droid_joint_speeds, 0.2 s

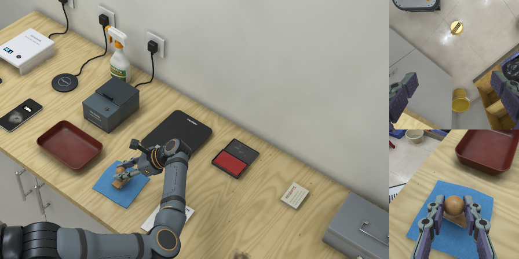R joints 7 65 77 113 -85 96, 483 -411 68, 25 73 -64, 95 -32 -1, 29. L joints -2 134 119 129 -69 22, 402 336 223, 0 0 -100, 0 100 0, 106. Torso joints 725. Camera -559 -385 1431, 65 -16 -74, -15 -99 7

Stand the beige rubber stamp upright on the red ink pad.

[-0.05, 0.20, 0.12, 0.20, 0.04, 0.09, 1.00, 0.01, -0.01, 0.00, -0.01, -0.01, 0.01, 0.00, 0.000]
